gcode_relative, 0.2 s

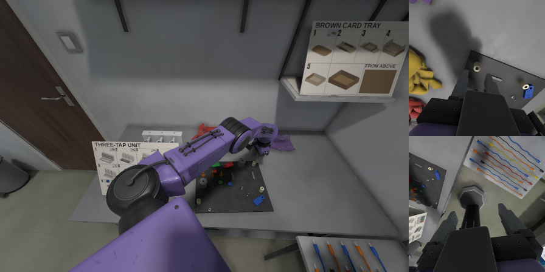R 393 -162 492, 0 0 -100, 0 -100 0, 94. L 649 292 87, -1 0 -100, -41 -91 0, 38. Base. Head 53 45. Camera 100 64 782, 42 56 -71, 80 -60 0

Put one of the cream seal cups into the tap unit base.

T2 G91 G1 X0.6 Y-1.0 Z-0.9
